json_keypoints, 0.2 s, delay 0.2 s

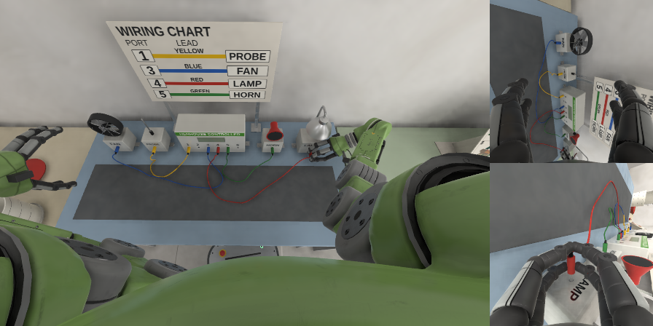R 452 -366 48, 3 77 -64, 10 64 77, 0, tips 19 -2 146, 18 6 147, -18 11 147, -18 -12 147. L 396 438 349, 70 -11 -71, 69 -15 71, 126, tips 18 74 147, 18 -74 147, -18 -74 147, -18 74 147. Base. Head -9 63. Camera 95 -10 778, 45 -7 -89, -15 -99 0
{"right": {"points": [448.2, -458.5, 125.0, 450.6, -372.7, 40.5, 452.7, -360.0, 55.9], "thumb": [19.0, -1.6, 146.1], "index": [18.4, 6.0, 147.4], "middle": [-18.4, 10.7, 146.9], "ring": [-18.4, -12.1, 147.4]}, "left": {"points": [312.3, 451.4, 433.8, 446.7, 427.5, 400.8, 345.8, 448.8, 297.4], "thumb": [18.4, 74.0, 146.6], "index": [18.4, -74.1, 146.5], "middle": [-18.4, -74.1, 146.5], "ring": [-18.4, 74.1, 146.5]}, "base": [0.0, 0.0, 0.000], "head": [-0.149, 1.099]}

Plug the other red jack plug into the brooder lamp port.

{"right": {"points": [454.3, -460.7, 126.5, 457.1, -375.0, 41.9, 459.1, -362.3, 57.2], "thumb": [18.6, 25.4, 127.5], "index": [18.4, -34.8, 117.1], "middle": [-18.4, -29.9, 119.3], "ring": [-18.4, 30.0, 118.7]}, "left": {"points": [312.4, 451.5, 433.6, 446.9, 427.6, 400.8, 346.1, 448.8, 297.2]}, "base": [-0.2, 0.0, -0.001]}
